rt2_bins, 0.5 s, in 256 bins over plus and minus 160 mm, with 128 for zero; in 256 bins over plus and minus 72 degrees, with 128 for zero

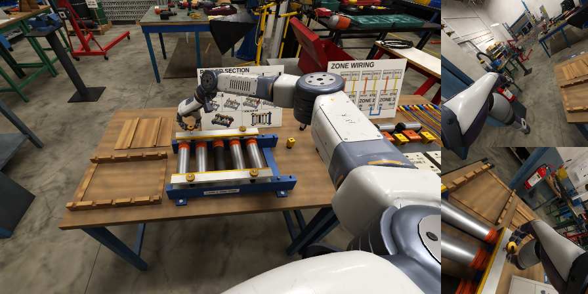R 701 -196 158, 9 -6 -99, 46 89 -1, 23, tips 15 26 124, 24 65 125, 7 64 125, -10 43 56, -22 42 51. L 441 395 484, 42 0 -91, -91 0 -42, 96, tips 15 12 123, 21 -106 124, 4 -106 125, -13 -107 122, -28 -104 102. Base. Camera 122 -36 654, 61 -31 -72, -45 -89 0

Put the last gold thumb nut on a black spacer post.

0 128 128 124 128 128 128 232 128 128 128 128 128 128 128 128 128 128 128 128 128 128 128 128 128 128 128 128 128 0 128 128 128 128 128 128 128 128 128 128 128 128 128 128 128 128 128 128
